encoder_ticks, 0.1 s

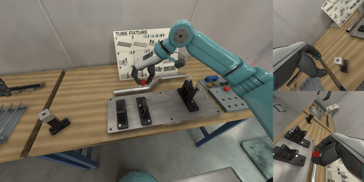R joints 78 38 -56 106 88 -78 -13, 481 -98 1026, 0 -1 -100, 28 96 -1, 21, tips 15 27 125, 21 63 126, 4 64 125. L joints 143 93 -108 131 88 -79 30, 396 360 1098, 0 0 -100, -98 17 0, 47, tips 15 -16 125, 24 -77 126, 6 -78 125. Torso joints 285. Base. Camera 155 -13 1338, 66 -11 -75, -17 -99 0
2938,2486,1412,3249,3044,1158,1905,21,15,27,125,21,63,126,4,64,125,3676,3109,818,3542,3046,1149,2389,47,15,-16,125,24,-77,126,6,-78,125,285,0,0,2048

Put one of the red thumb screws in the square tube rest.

2925,2393,1378,3192,3020,1178,1854,6,16,38,122,20,55,124,4,61,124,3676,3110,818,3542,3047,1150,2388,47,15,-15,125,24,-77,126,6,-78,125,285,0,0,2048
